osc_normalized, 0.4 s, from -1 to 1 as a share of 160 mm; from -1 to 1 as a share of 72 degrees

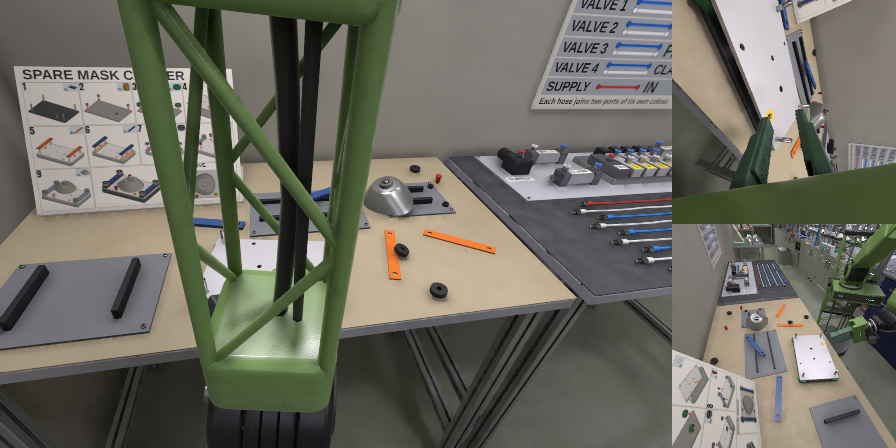R 713 -151 70, 30 -86 -43, 14 -40 91, 30. Base. Camera 568 182 446, 21 -78 -58, -95 -30 6

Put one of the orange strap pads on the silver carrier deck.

[-0.196, -0.109, -0.024, 0.286, 0.096, -0.003, 0.42, 0.000, 0.000, 0.000]
